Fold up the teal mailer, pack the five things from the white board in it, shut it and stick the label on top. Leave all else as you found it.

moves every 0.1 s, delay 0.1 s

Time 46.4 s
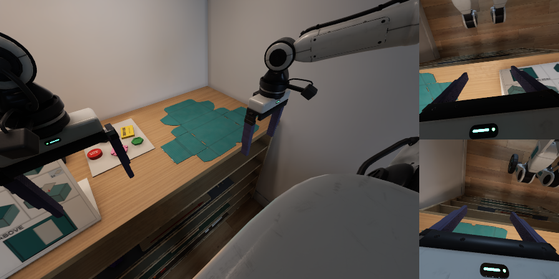C540 R542589351500600500425500434128e600497310 L441578301500600500425500434128e402520237 E459541

hold
R500497500 L500497500
R500491500e500491500 L500491500e500491500
R500485500e500484501 L500485500e500484500
R500485500e500483501 L500485500e500484500
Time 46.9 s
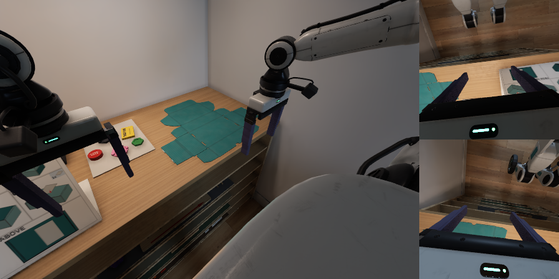C540 R542588351500600500425500434128e600498310 L441578301500600500424500434128e402521237 E459541

R500491500e500490500 L500491500e500491500
L500497500
hold
hold
hold
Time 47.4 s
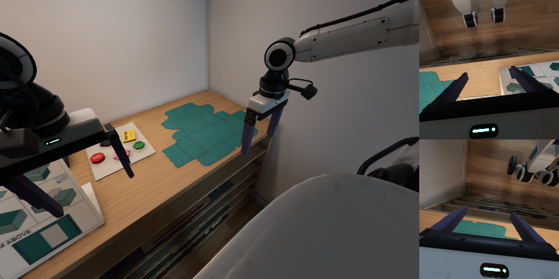C540 R542589351500600500425500434128e600497310 L441578301500600500424500434128e402520237 E459541

hold
R499501502501500501500
R498503505503500502500
R496505508504499502500
R494507511506499503500
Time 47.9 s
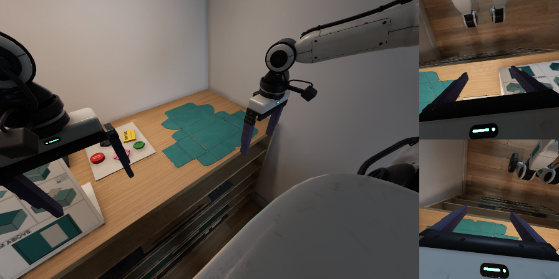C540 R542590353498600503425501434128e601497310 L441578301500600500424500434128e402520237 E459541

R491509515508498505500
R488509517509497507500
R485508518511497508500
R480507518512496510500e509512500
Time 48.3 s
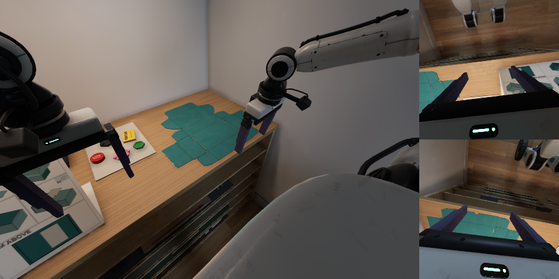C540 R537593360490598515427503432128e602500311 L441578301500600500424500434128e402520237 E459541

R474506517513494512500e510516501
R468504516514492514500e509516501
R462500512514491515500e508516501
R456493508515489517500e507517502
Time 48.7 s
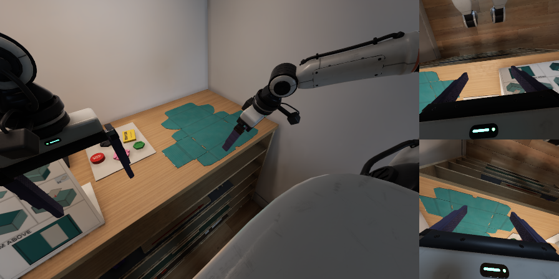C540 R525596367470590532434504425128e606507311 L441578301500600500424500434128e402520237 E459541

R451485505516486520500e508518501
R449475502518483521500e508518500
R449464501520481521500e506519501
R451453500523480520500
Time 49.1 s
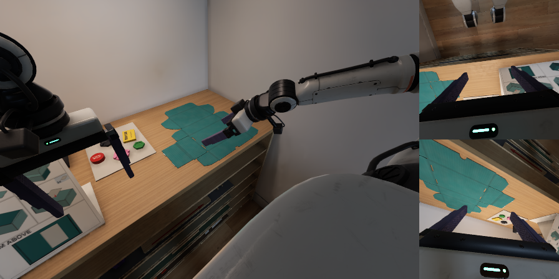C540 R504588369438567541451507413128e609515312 L441578301500600500424500434128e402520237 E459541

R455445498527480519500
R459441491529478518500
R462441481530476517500
R467446470530474515500
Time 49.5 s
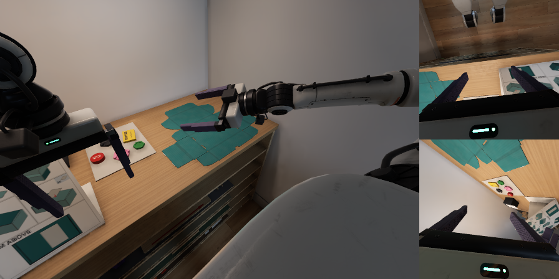C540 R484564366411529535475534409128e611524313 L441578301500600500424500434128e402520237 E459541

R471453458531473513500e496522509
R477463448531472511500e496525510
R482474441532470509500e492520512
R489488438532470506500e489514514
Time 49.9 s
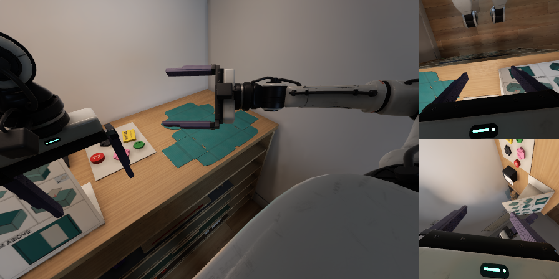C540 R473545346400503502501571430128e610533316 L441578301500600500424500434128e402520237 E459541

R495502438531470502500
R502515441531470499500
R508527449532471497500e485508514 Le501500500
R513536458531472494500e485504515
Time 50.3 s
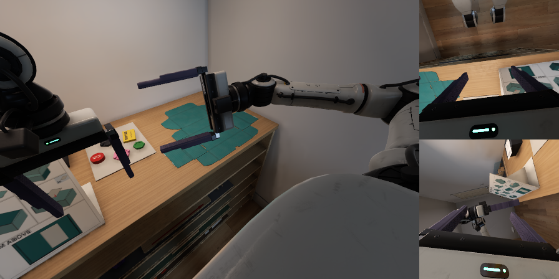C540 R471548320409510460522595476128e605539322 L441578301500600500424500434128e402520237 E459541

R518544467532472491500e483501515
R522548482531475489500e484499514
R525548496530478487500e485497513
R526545507529481486500e485495512
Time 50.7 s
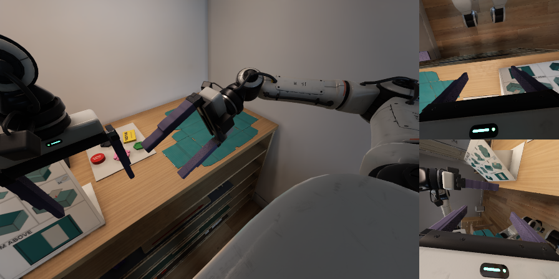C540 R480568308433546441533589531128e598540328 L441579301500600500424500434128e402520237 E459541

R526540517528483485500e485494511
R527535526527486484500e485492510 Le500499499
R526529533525488484500e487491508
R525521536523490485500e488491507
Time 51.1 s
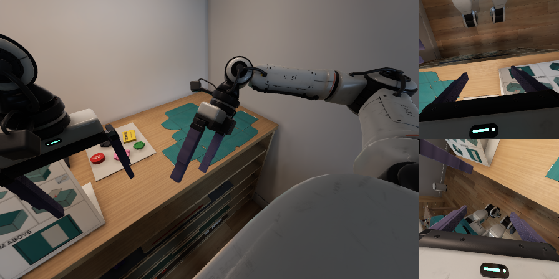C540 R491584317461580455538559572128e592537332 L441579301500600500424500434128e402520237 E459541

R524514537521493486500e490490505
R522508537520495487500e489491505
R519503534518496488500e491490504
R516500531515497489500
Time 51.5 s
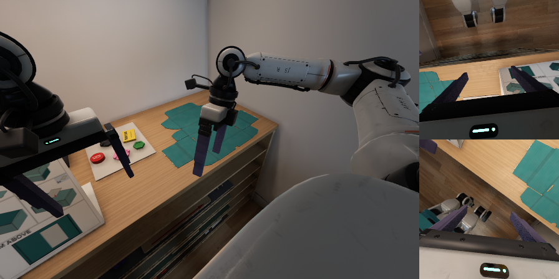C540 R502589333483596480538525589128e587533335 L441578301500600500424500434128e402520237 E459541

R515498526513498491500
R512497521510499493500
R509496516508499495500
R505497511505499496500
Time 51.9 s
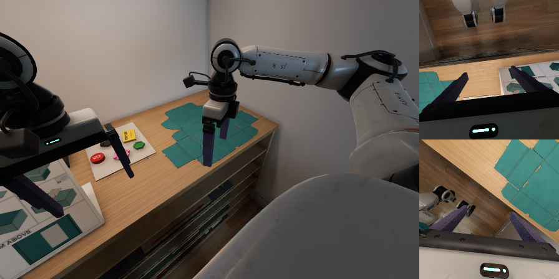C540 R508588344496600497538504593128e585530336 L441578301500600500424500434128e402520237 E459541

R502499506503500498500
hold
hold
E501500
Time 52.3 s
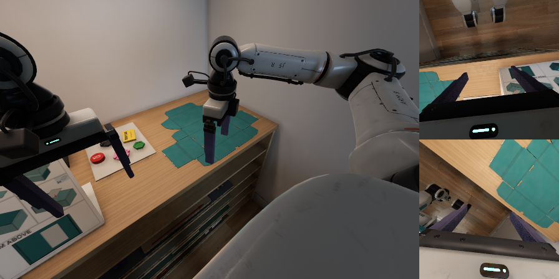C540 R509588346498600501537500593128e584530336 L441578301500600500424500434128e402520237 E459541

E514503
E541508
E575515
E603520
E617523
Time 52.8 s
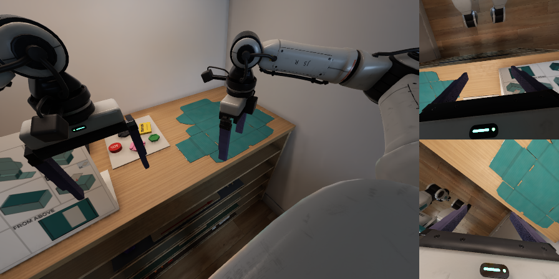C542 R525587344498600501550500586128e598529324 L452578309500600500416500446128e404519251 E467542

E613522
E591518
E557511
hold
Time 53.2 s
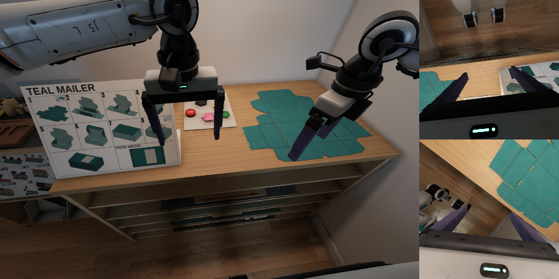C547 R575585322499600502585500553128e630527270 L493576324500600500400500491128e425517295 E495548

hold
hold
hold
hold
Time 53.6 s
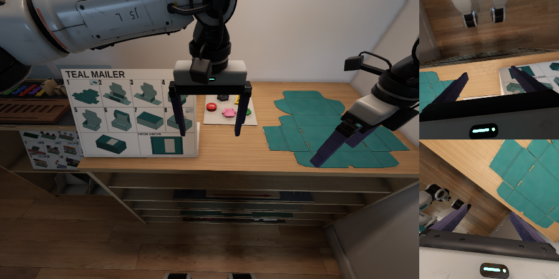C549 R583585315499600502589500545128e633527257 L502576325500600500400500501128e431517303 E500549

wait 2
B500500494
B500500484
B500500473
R501500499 L501500500 B500500463
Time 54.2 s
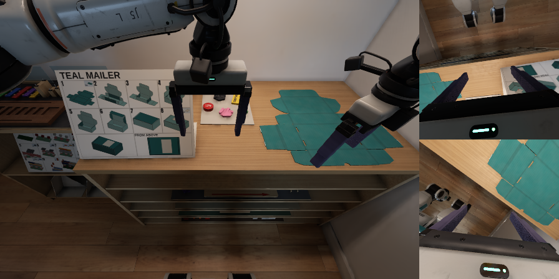C549 R583585315499600502589500545128e633527259 L502576325500600500400500501128e430517302 E500549

R501500499 L501500500 B500500453
R501500499 B500500444
L501500500 B500500437
B500500431
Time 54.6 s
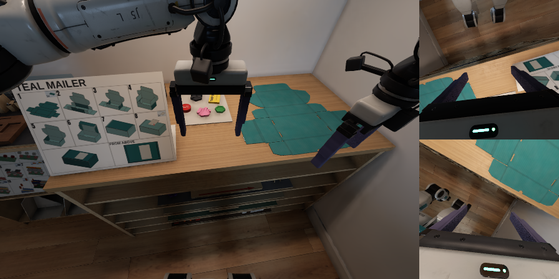C549 R584585314499600502589500545128e632527260 L503576325500600500400500501128e429517301 E500549

B500500427
B500500424
B500500423
B500500423
